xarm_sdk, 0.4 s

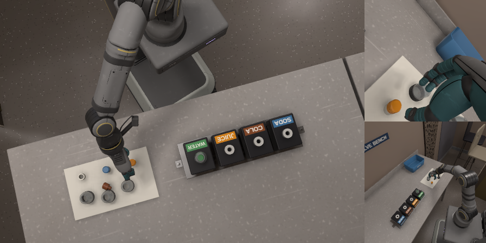R 389 -329 104, 0 1 -100, 95 -30 -1, 38, tips 13 14 104, 18 64 105, 3 65 105. Base. Camera 484 -203 1094, -11 8 -99, 54 84 0
arm.set_servo_cartesian([389.3, -329.1, 103.7, -179.7, -0.3, 72.6])
arm.set_gripper_position(400)
arm.move_thumb(12.5, 14.0, 104.4)
arm.move_index(17.7, 64.3, 105.2)
arm.move_middle(3.0, 64.7, 105.2)
base.move(0.0, 0.0, 0.0)

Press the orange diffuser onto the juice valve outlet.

arm.set_servo_cartesian([389.4, -328.9, 89.1, -179.7, -0.3, 74.2])
arm.set_gripper_position(403)
arm.move_thumb(12.6, 13.9, 104.1)
arm.move_index(17.7, 64.4, 105.2)
arm.move_middle(3.0, 65.1, 105.9)
base.move(0.2, 0.0, 0.0)
